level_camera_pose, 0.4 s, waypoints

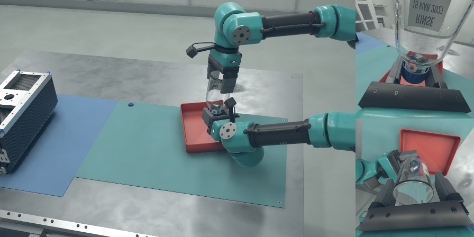R 101 671 1048, -14 98 -10, -37 4 93, 82. L 83 781 1039, -42 0 91, 89 19 41, 46. Camera 881, -2 61 79, 100 4 0
R525668512486598490463504593082 L521695510458500591589519541046

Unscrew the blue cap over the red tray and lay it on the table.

R525668512486598490463504593042 L521695510458500591589519541036
